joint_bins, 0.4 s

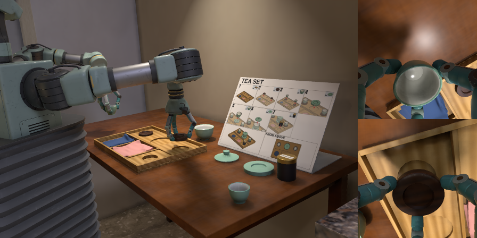R joints 102 55 -110 102 -114 94 87, 487 -325 73, 0 0 -100, -36 93 0, 63, tips 0 -38 146, 35 21 146, -34 20 146. L joints 106 26 -111 84 -103 83 7, 600 136 129, 16 -7 -99, 90 -40 17, 47, tips 0 30 146, 27 -16 146, -29 -17 146. Torso joints 303. Base. Camera -536 -987 442, 82 53 -24, 52 -85 -7

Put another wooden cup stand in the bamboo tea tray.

128 128 128 128 128 128 128 86 128 128 128 128 128 128 128 127 128 128 128 128 128 128 128 128 58 128 128 128 128 128 128 128 128 128 128 128 128 128
